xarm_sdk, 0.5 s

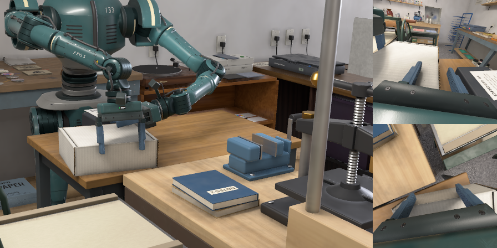R 651 -82 73, 22 0 -98, -4 -100 0, 100. L 458 -29 89, -4 -98 -21, -99 6 -10, 63. Base. Camera 2058 -593 561, -86 43 -27, 44 90 4
right.set_servo_cartesian([651.0, -82.1, 72.8, -179.7, -12.6, -2.6])
right.set_gripper_position(770)
left.set_servo_cartesian([458.0, -28.8, 89.2, -154.3, -76.4, -118.5])
left.set_gripper_position(488)
base.move(0.0, 0.0, 0.0)

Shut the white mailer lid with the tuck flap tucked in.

right.set_servo_cartesian([651.1, -82.2, 72.3, -179.7, -12.6, -2.6])
left.set_servo_cartesian([457.8, -28.7, 86.1, -155.2, -76.4, -117.6])
